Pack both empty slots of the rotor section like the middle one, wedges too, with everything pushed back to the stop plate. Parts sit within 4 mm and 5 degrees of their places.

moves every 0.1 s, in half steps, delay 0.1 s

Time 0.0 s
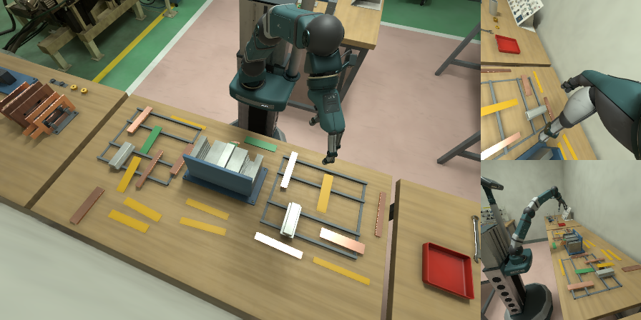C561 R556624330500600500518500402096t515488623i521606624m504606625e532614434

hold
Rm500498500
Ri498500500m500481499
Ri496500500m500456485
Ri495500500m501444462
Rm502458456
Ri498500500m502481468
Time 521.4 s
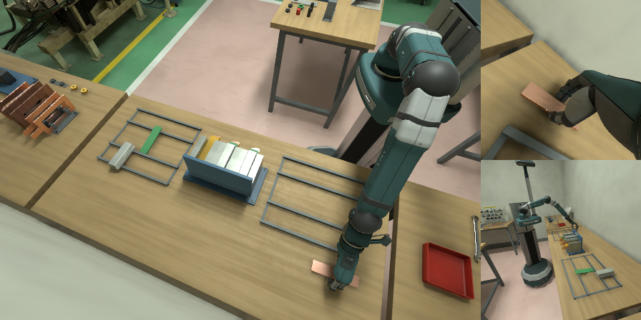C561 R579708259503600497457498410040t515521624i521575626m504576625e612594346

Rt501500500
Rt500503500
hold
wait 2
R500492500
R500476500
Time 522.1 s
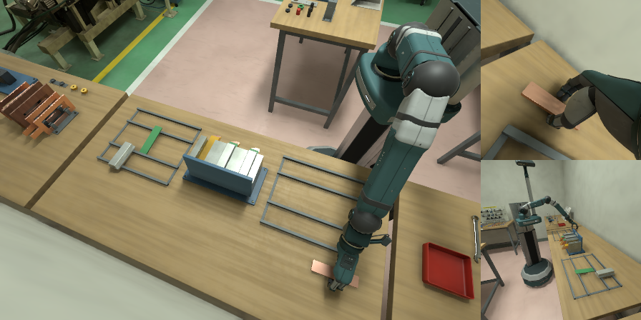C561 R579708259503600497457498410046t515516624i521577625m504577625e612594346

R500464500
R500458500
R500464500
R500474500
R501486502
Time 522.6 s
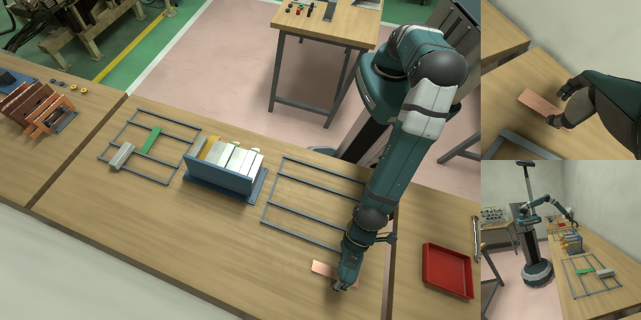C561 R579700259502600496457498410045t515516624i521577625m504577625e612588348

R500492500
R500496500
hold
hold
Rt500499500i500501500m500499500
Rt500493501i499508501m500491497
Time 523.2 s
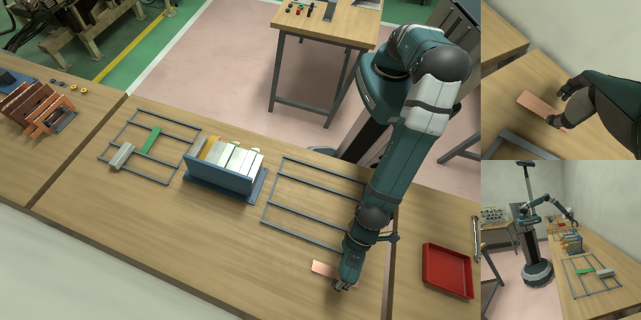C561 R579698259503600496457498410045t515516624i521577625m504577625e613587349

Rt500483501i497517501m500475480
Rt500476500i495525499m501469460
Rt500479498i495518498m502479460
Rt500487497i497511497m502491473
Rm501498486
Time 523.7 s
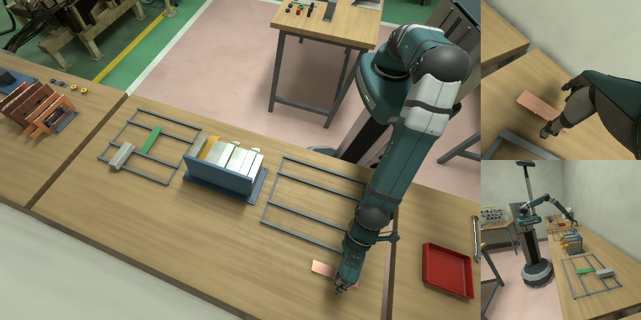C561 R579698259503600497457498410067t515491624i516603625m506545584e612587349

hold
Ri500503499m500500496
Rt500499500
hold
hold
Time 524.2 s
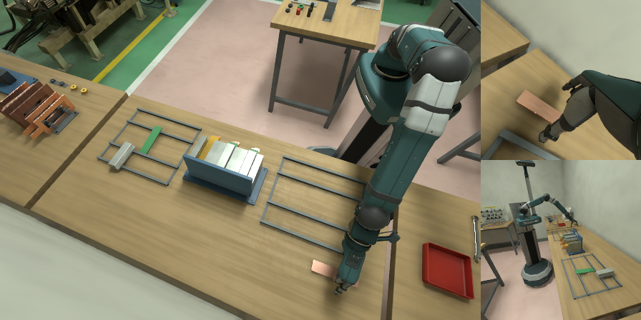C561 R579698259503600497457498410072t515488623i515605624m506543574e612587349

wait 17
Rt500516501i499488501
Rt500517499
Rt500516497i500488500
Rt500511490i500488489
Rt501512485i501487484
Rt500507489i501489484
